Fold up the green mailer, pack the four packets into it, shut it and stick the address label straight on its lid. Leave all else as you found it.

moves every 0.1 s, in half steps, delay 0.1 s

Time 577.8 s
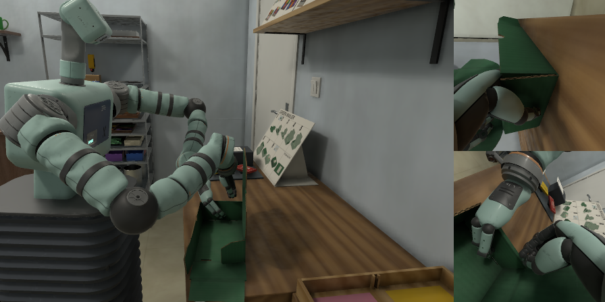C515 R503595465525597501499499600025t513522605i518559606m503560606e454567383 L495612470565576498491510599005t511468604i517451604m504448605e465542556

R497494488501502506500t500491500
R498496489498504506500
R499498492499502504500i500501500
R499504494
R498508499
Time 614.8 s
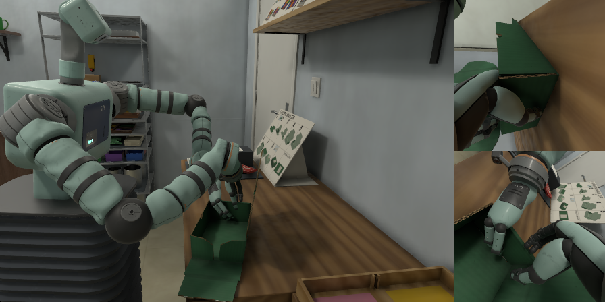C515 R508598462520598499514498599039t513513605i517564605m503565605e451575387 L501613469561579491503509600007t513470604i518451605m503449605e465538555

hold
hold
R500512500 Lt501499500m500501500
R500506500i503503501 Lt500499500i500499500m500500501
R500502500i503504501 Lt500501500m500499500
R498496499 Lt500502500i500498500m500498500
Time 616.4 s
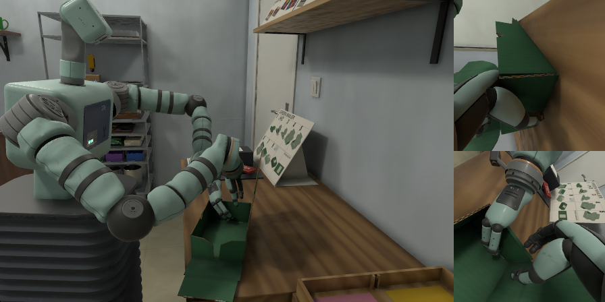C515 R508595459520598498514500599040t513513605i518565605m503565605e451573385 L502613469561579491503509600017t512475604i518446605m503445606e465538556

R490482454
R488482453
R488490450
R491496446500500503500
R492500444499500504500
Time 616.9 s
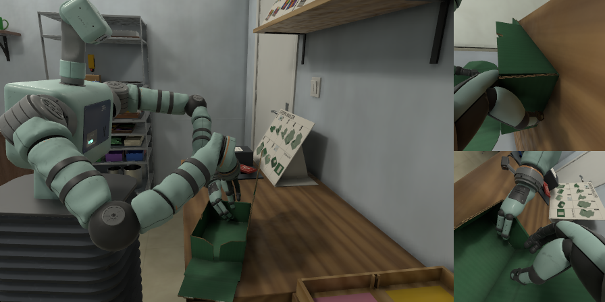C515 R505592445519598498514499599040t513513605i518565605m503565605e446571374 L502613469561579491503509600017t512475604i518446605m503445606e465538556

R494504442499500504500
R491502443501500506500e475500471
R491500443
R491500443500500503500
R494500442499500504500
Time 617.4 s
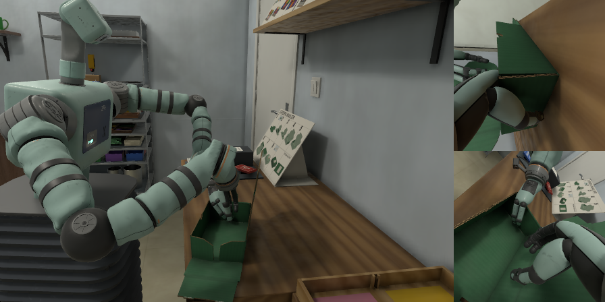C515 R503593429516599499514499599040t513513605i518565605m503565605e439570364 L502613469561579491503509600017t512475604i518446605m503445606e465538556

R492502444499500504500
R492506448499500504500
R494514458
R497522468
R498524473
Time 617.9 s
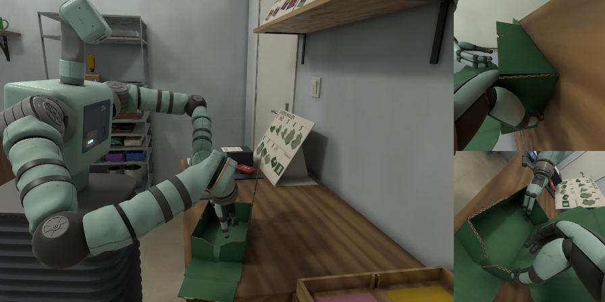C515 R501596415513599499514499599040t513513605i518565605m503565605e433569358 L502613469561579491503509600017t512475604i518446605m503445606e465538556

R497524478
R497528488
R498534499
R499534504
R498532503e493526515
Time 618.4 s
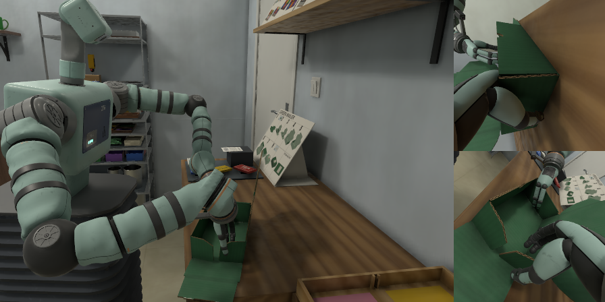C515 R501605412513599499514500599040t513513605i518565605m503565605e429573359 L502613469561579491503509600017t512475604i518446605m503445606e465538556

R498520503
hold
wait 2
Rt500506500i500495500m500495500
hold
Ri500495500m500495500
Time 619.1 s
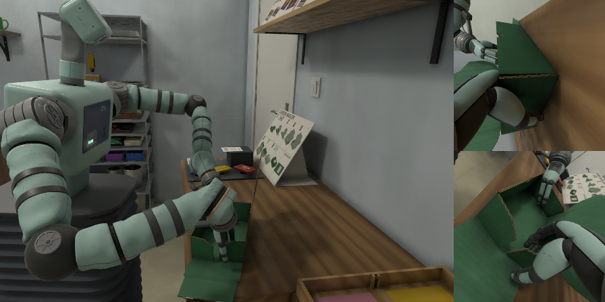C515 R501608412513599498514500599035t513515605i518563605m503563605e428575360 L502613469561579491503509600017t512475604i518446605m503445606e466538556

Rt500506500i500495500m500495500
Rt500505500i500495500m500495500
Rt500506500i500495500m500495500
Rt500506499i500495500m500495500
Rt500506499i500495500m500495500
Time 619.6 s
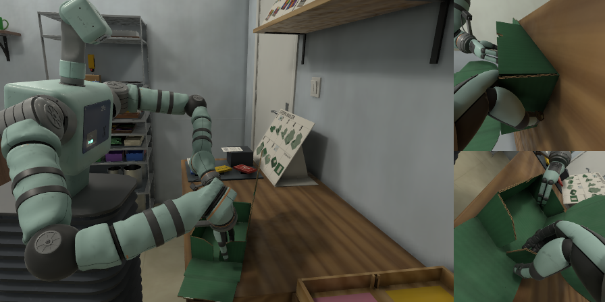C515 R501608412513599498514500599020t513523605i518555605m503555605e429575360 L502613469561579491503509600017t512475604i518446605m503445606e466538556

Rt500505500i500495500m500495500
Rt500504500i500495500m500494500
Rt500504500i500495500m500494500
Rt500505500i500495500m500494500
Rt500505500i500495500m500494500
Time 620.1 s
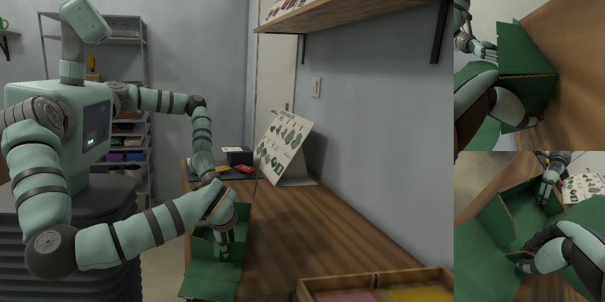C515 R501608412513599498514500599005t513530605i518548605m503548606e429575360 L502613469561579491503509600017t512475604i518446605m503445606e466538556

Rt500499500i500494500m500499499
Rt501507497i499496498m500496497
Rt502520491i499489494m501492495
Rt504531484i498484490m501488494
Rt504531483i498483490m501487493
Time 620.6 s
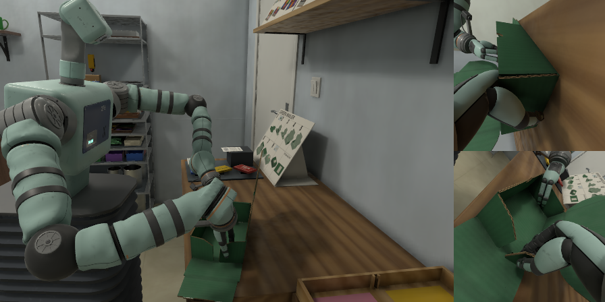C515 R501608412513599499514500599000t512533604i518542604m503546605e429575360 L502613469561579491503509600017t512475604i518446605m503445606e466538556

Rt505529484
R498498503502500501500
R499500504501500506500
R499502504500500507500
R498502506500500507500
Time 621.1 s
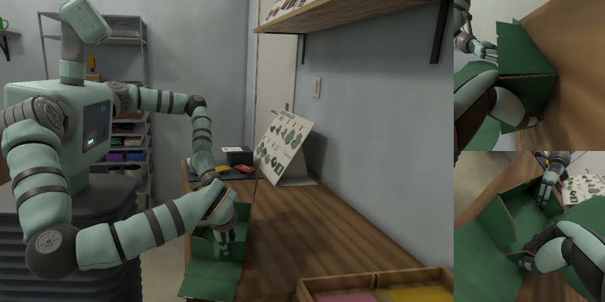C515 R501609413510599499513499599000t512534604i518542604m501546605e430575361 L502613469561579491503509600017t512475604i518446605m503445606e466538555

R497504508501502508500
R498504506501502508500
R499504504
hold
hold
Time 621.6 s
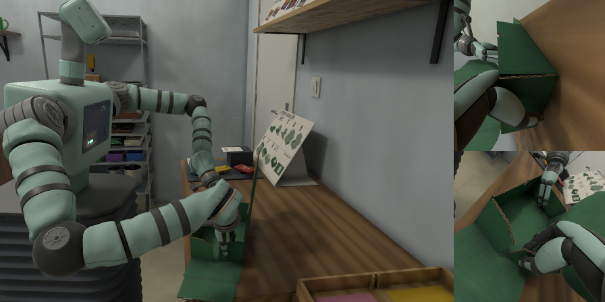C515 R500609414505600500514499599000t513534604i518542604m501544604e431575362 L501613469561579491503509600017t512475604i518446605m503445606e466538555

hold
Lt500496500i500504500m500506499
hold
Li500504500m500505500
Lt500496500i500505500m500499500
Lm500499500
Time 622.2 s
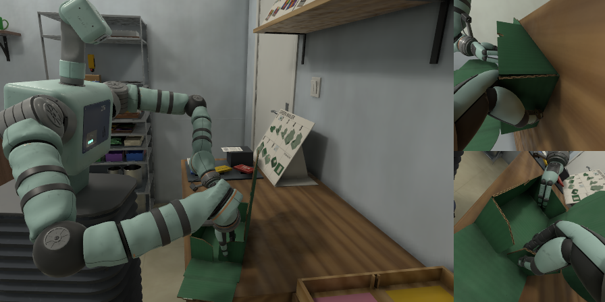C515 R500609414505600500514499599000t513534604i518542604m501544604e431575362 L501613469561579491503509600009t513472604i518450605m503449606e466538555

Lt500498500i500505500
Li500502499m500503499
Lt501494498i500504498m500504499
Lt501490496i499506497m500505498
hold
Lt501490497i499506498
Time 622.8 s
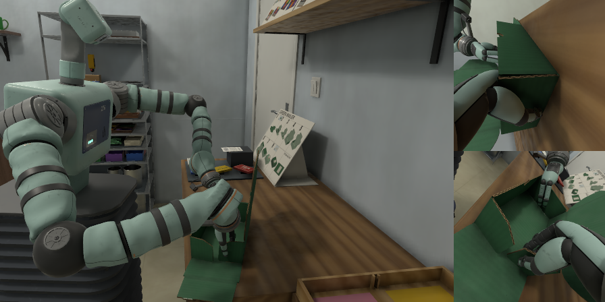C515 R500609414505600500514499599000t513534604i518542604m501544604e431575362 L502613469561579491503509600006t513470604i517452605m503450605e466538555

Rt502516494i499491496m502494498 Lm501504499
R497502500t499500500i500499500m500499500
R497500500t500499500i500501500m500501500
R499498502t500499500i500502500m499502500
Rt500499499m499502499
Rt500498500i500503500m499503500
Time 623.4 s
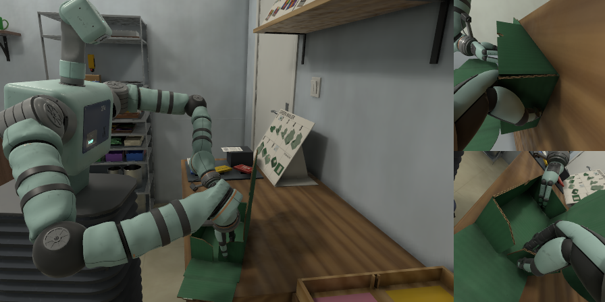C515 R500609414505600500514499599003t512531604i518545605m501547604e431575362 L502613469561579491503509600006t513470604i517453605m504450605e466538555

Rt500491500i500509500m500509500
Rt501486501i500515501m500514501
Rt501485501i500517501m502514501
Rt500489500i500513500m502511500
Rm502506500
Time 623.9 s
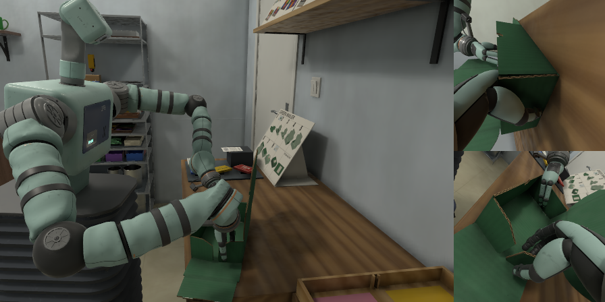C515 R500609414505600500514499599034t513516605i518562605m502562605e431575362 L502613469561579491503509600006t513470604i517452605m504450605e466538556

hold
Rt500499500m501501500
R498496503
R494494505499500494500
R484492508
R474492508500500497500
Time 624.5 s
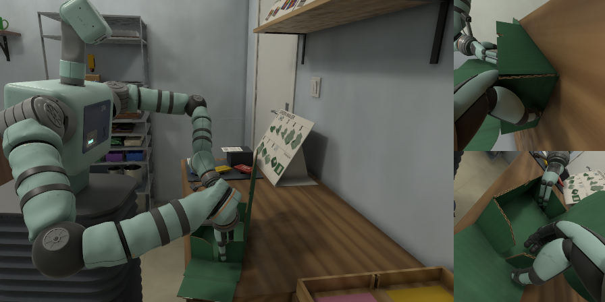C515 R499609415507600500514499599040t512513604i518565605m503565605e429575361 L502613469561579491503509600006t513470604i517453605m504450605e465538556

R468494509
R467494507
R474494511
R490494520
R501494526
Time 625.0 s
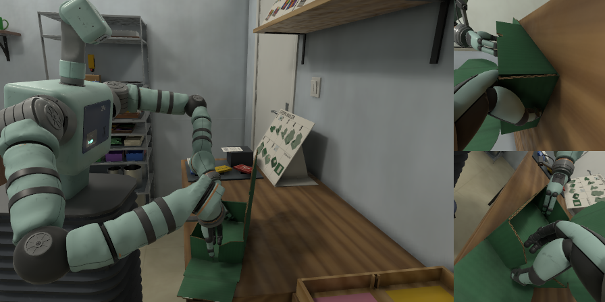C515 R492608417508600499514499599040t512513605i518565605m503565605e426575359 L502613469561579491503509600006t513470604i517453605m504450605e465538556

R502494527
R500488520
R501478506
R501470496
R502468497
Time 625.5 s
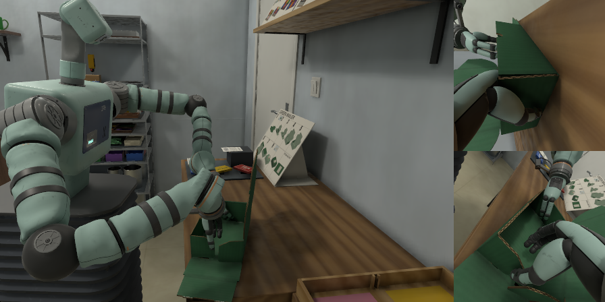C515 R493604421508600499514499599040t512513605i518565605m503565605e428573359 L502613469561579491503509600006t513470604i517452605m504450605e465538556

R502468497
R501468498
R500476500
hold
R499496502
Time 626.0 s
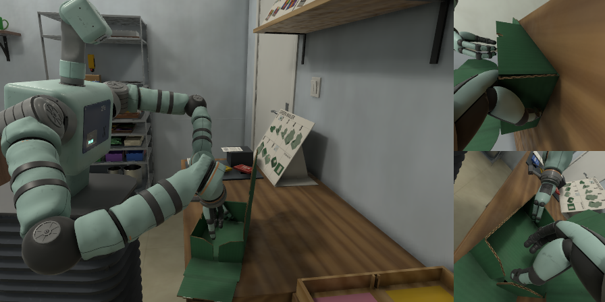C515 R493598420508600500514499599040t512513605i518565605m503565605e430570357 L502613469561579491503509600006t513470604i517453605m504450605e465538556

hold
hold
R500494480503508510500t500495500i499506500m500506500
R503492460507516518500t500489500i499511500m500512500e491488488
R504494452507520520500t500484500i500515500m500516500
R501494453506520522500t500482499i500514500m500518500
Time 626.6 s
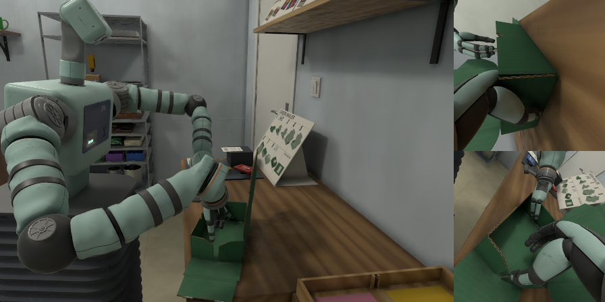C515 R494597414499600503522498598054t512507605i518573605m503573605e429567355 L502613469561579491503509600006t513470604i517452605m504450605e465538555

R498494453506520522500t500486498i500511500m500514500
R498494453507520520500
R498494453509520522500i500505499
R501492453509518522500
R501490453506518522500
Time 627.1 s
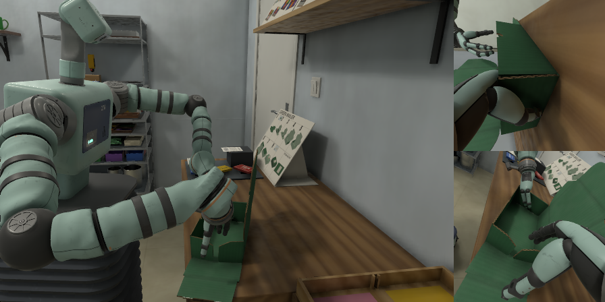C515 R493596400478597513542497591081t512490603i518588604m503589605e426562350 L502613469561579491503509600006t512470604i517453605m504450605e465538555

R498492456506520522500
R495500461509524517500
R494508465512528514500
R493510467515530514500
R493510467515530514500
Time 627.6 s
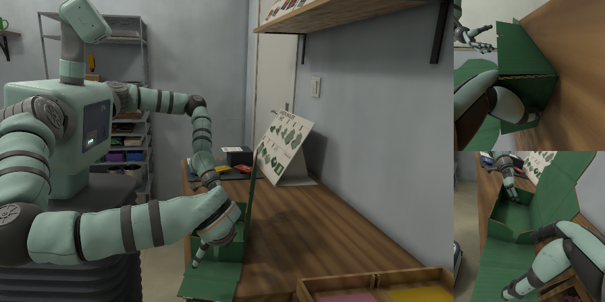C515 R491597389467590530563497578081t512490603i518589604m503589605e421560347 L502613469561579491503509600006t512470604i517453605m504450605e465538556

R491510468515528514500
R493510470515528514500
R494512468513530515500
R494512468513530515500
R493512470513528513500
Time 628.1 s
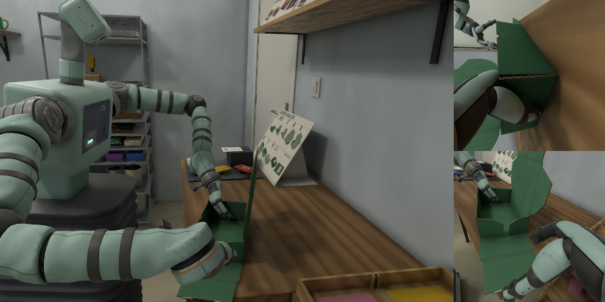C515 R490600381467580550581497559081t512490603i518589604m503589605e413561345 L502613469561579491503509600006t512470604i517453605m504450605e465538556

R492512471513528513500
R493516477514526511500
R494522485515524507500
R493524490515524504500
R493524490515522504500
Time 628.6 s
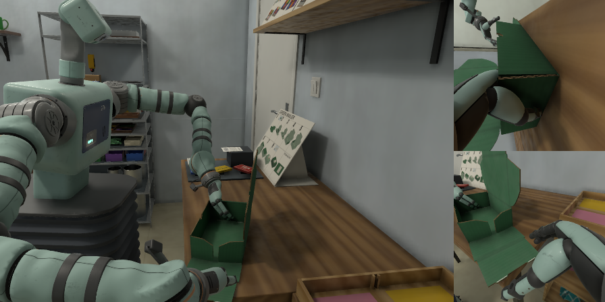C515 R489605375474569568593499536081t512490603i518589604m503589605e406565345 L502613469561579491503509600006t512470604i517453605m504450605e465538556

R493526490515522504500
R493528490514522505500
R493526490514522505500
R493526492515522504500
R494532501510514503500
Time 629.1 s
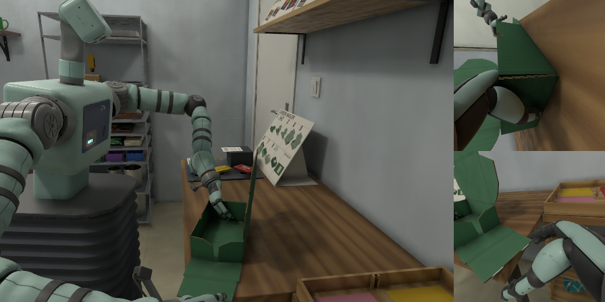C515 R487613372487557581599499516081t512490603i518589604m503589605e400571347 L502613469561579491503509600006t512470604i517453605m504450605e465538556

R498536509506504502500
R500538513504500501500
R500536513503500500500
R498522509
R498506503500500500500 Lt503490497i500505498m499504498
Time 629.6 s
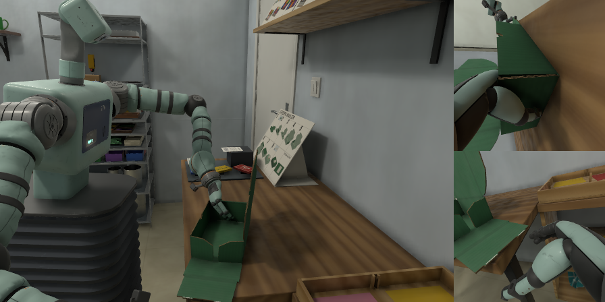C515 R487623374490552585599500512081t512490603i518589604m503589605e402578352 L502613469561579491503509600006t512470604i517453605m504450605e465538556

R499498502
hold
hold
hold
hold
hold
hold
hold
hold
hold
hold
hold
Lt501490497
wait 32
R502498511 L500504503504500495500
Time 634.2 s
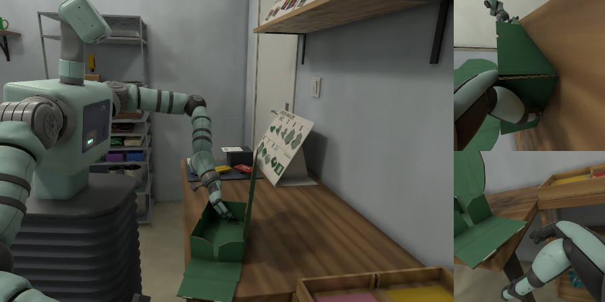C515 R487623374490552585599500512081t512490603i518589604m503589605e402578352 L502613469561579491503509600006t512470604i517453605m503450605e465538555

R504498521 L502506501508500496500
R506498525 L502506501505500496500
R506498522
R503488515
R500476507
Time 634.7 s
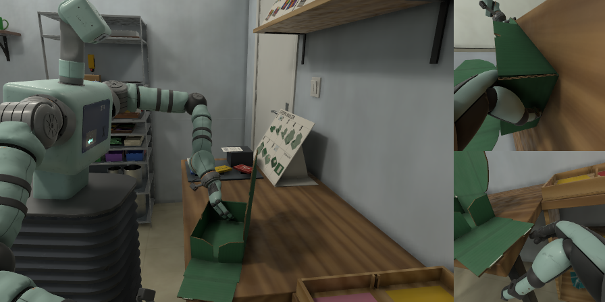C515 R489623379490552585599500512081t512490603i518589604m503589605e402578352 L502613469561579494503505600005t512470604i517453605m503450605e466536553

R498472503
R499472504
R501474508500504500500
R503476512500508500500
R502480514500508500500
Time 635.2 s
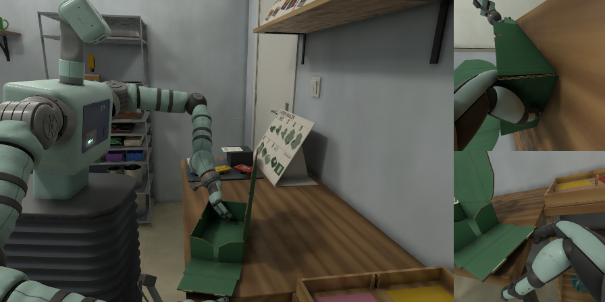C515 R489617380492553585600500510081t512490603i518589604m503589605e399576350 L502613469561579494503505600005t512470604i517453605m503450605e466536553

R499482517500508500500
R500484520501510498500
R498488519501512498500
R500488520500512500500
R501488521500510500500
